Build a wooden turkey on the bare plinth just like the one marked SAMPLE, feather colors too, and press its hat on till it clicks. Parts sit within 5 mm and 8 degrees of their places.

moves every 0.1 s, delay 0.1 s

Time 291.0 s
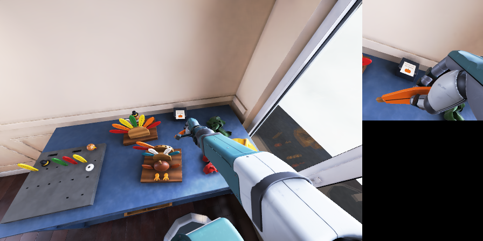C550 R506634346470593519515485598002t515537624i522553625m504554625e536539237 E570550

R500499499500500500500 B505500556
B504500543
R500500500 B503500527
R501500500 B501500511
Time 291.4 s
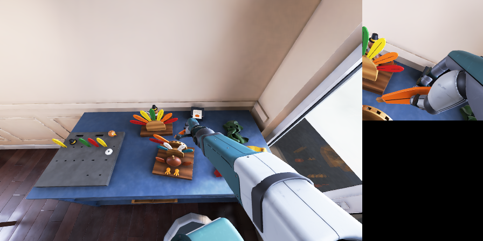C550 R506634346470593519515485598002t516537624i522553625m504554625e536539237 E570550

R502500500
hold
hold
R513511500499503500500 B500500500
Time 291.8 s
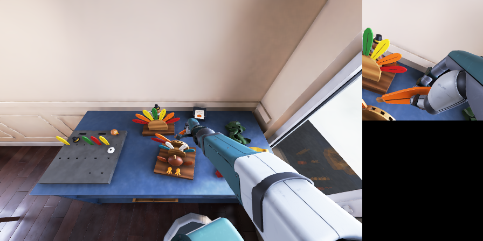C550 R506634346470593519515485598002t516537624i522553625m504554625e536539237 E570550

R526523501498505500500
R533528503497507500500
R536530505497507500500
R535533504497507500500
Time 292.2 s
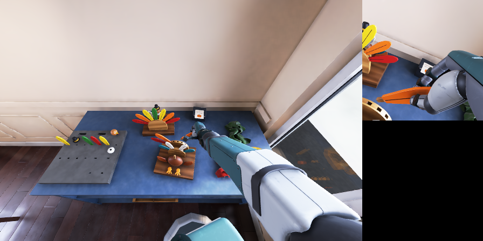C550 R519645347471594518524489596002t516537624i522553625m504554625e538542243 E570550

R529534503497506500500
R513531502497502500500
R498524501
R494514500
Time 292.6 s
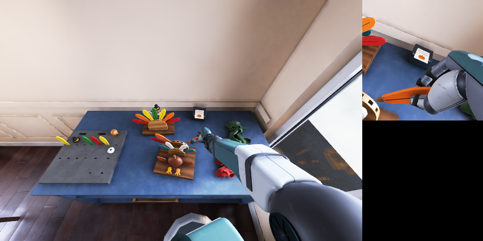C550 R525658348472595515528493596002t516537624i522553625m504554625e539547252 E570550

hold
hold
hold
R498499500500499500500
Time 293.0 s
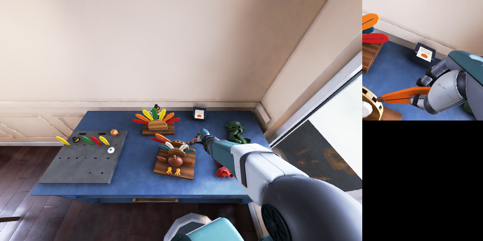C550 R524660348472595516528492596002t516537624i522553625m504554625e539547253 E570550

R497499501499499500500
R497500501
R497502500
R497503500
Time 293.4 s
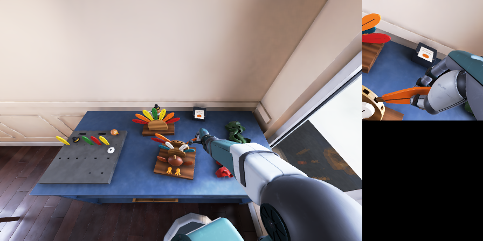C550 R523660348472595515527493596002t516537624i522553625m504554625e538548253 E570550

R497502501
R497502501
R498503500
hold
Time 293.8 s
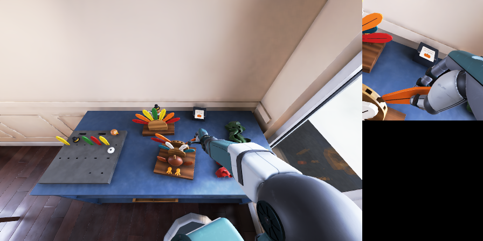C550 R522661348472595514527493596002t516537624i522553625m504554625e538548254 E570550

R499500500
R499500500500500500500
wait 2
R498502500
R496505500500500501500
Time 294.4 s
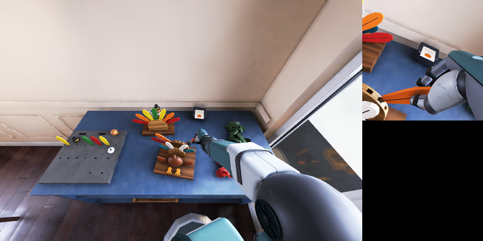C550 R521661348471595514527493596002t516537624i522553625m504554625e538549254 E570550

R495506500
R495506500
hold
hold
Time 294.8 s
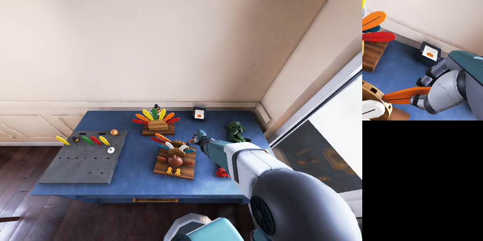C550 R519664349470594514527494596002t516537624i522553625m504554625e537550256 E570550

hold
Rt501508497i499495498m500498499
R500500499500500500500t500503499i500498499m500499499
Rt500499500i500501500m500501500
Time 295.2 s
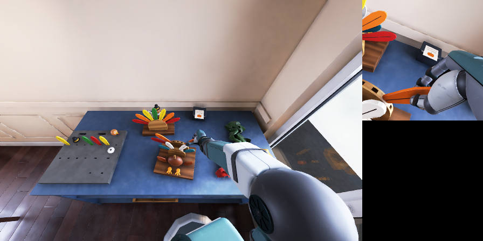C550 R519664348470594514527494596002t515536624i521553625m504554625e537550256 E570550

Rt500497500i500503500m500503500
Rt500495500i500505500m500505500
Rt500490500i500512500m500510500
Rt500494500i500510500
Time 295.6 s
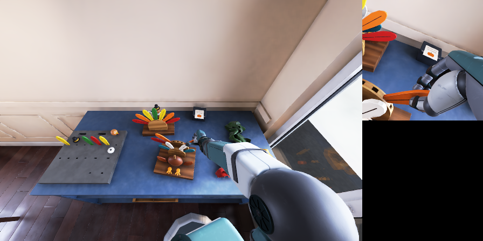C550 R519664348470594514527494596013t515531624i522559625m504560625e537550256 E570550

Rt500497500
hold
hold
R501499500
R505495499500501500500
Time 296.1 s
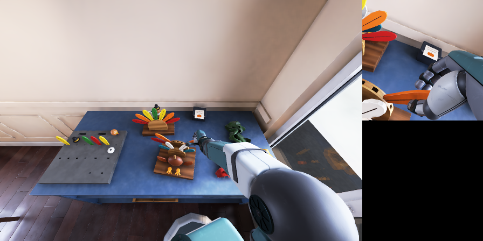C550 R520664348470594514527494596023t515528624i522566625m504566625e537550256 E570550

R510490499500502500500
R513487498500503500500
R514487497500503500500
R516484497500503500500
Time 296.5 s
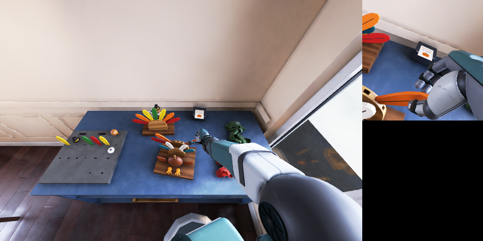C550 R524659348471594515530494595023t515528624i522566625m504566625e539547252 E570550

R518482497500503500500
R512488497500502500500
hold
R501500500
